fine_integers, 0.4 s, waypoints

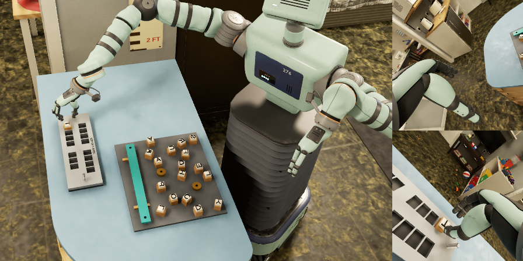R 637 -499 79, 0 0 -100, 83 -55 0, 28, tips 13 19 104, 18 60 105, 4 60 105. L 484 283 336, 0 0 -100, -100 0 0, 81, tips 13 10 103, 18 -89 104, 3 -90 105. Base. Camera 1359 541 1308, -57 -39 -72, -63 77 8
63746,-49870,7897,27669,14843,13,2836,1292,1908,10433,1781,6027,10523,396,5981,10513,48440,28259,33582,22209,-22184,-25,8060,1269,1031,10332,1783,-8903,10426,344,-8953,10525,0,0,0

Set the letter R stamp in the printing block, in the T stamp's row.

60934,-45037,10761,27753,14751,74,2782,1308,1921,10438,1774,5941,10518,398,5953,10511,48356,28312,33607,22215,-22191,1,8060,1269,1031,10332,1783,-8903,10426,344,-8952,10525,-3,5,-2
